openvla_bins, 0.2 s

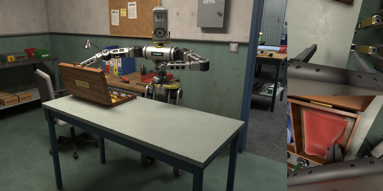R -554 -46 2304, 21 97 14, -95 17 26, 2. L 93 -41 1963, -26 83 49, 62 -24 74, 110. Base. Camera 680, -1 -95 -30

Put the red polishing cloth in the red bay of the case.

128 130 127 134 142 135 0 128 128 128 128 128 128 255 128 128 128
